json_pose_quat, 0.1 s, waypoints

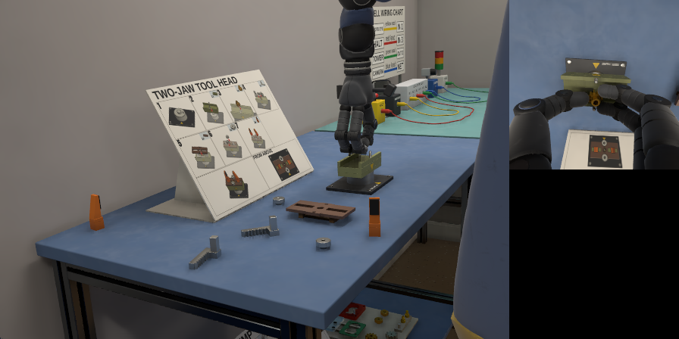R 780 -275 940, 0 0 -100, -42 91 0, 12, tips 0 -20 158, 15 15 160, -15 15 160. Camera -172 577 1233, 83 -50 -25, -53 -85 -7
{"arm": {"position": [0.780, -0.275, 0.940], "rotation": [0.001, 0.215, -0.977, 0.002], "gripper": 0.012, "thumb": [0.000, -0.020, 0.158], "index": [0.015, 0.015, 0.160], "middle": [-0.015, 0.015, 0.160]}}

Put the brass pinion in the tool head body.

{"arm": {"position": [0.780, -0.275, 0.936], "gripper": 0.000, "thumb": [0.000, -0.017, 0.157], "index": [0.015, 0.013, 0.159], "middle": [-0.015, 0.013, 0.159]}}
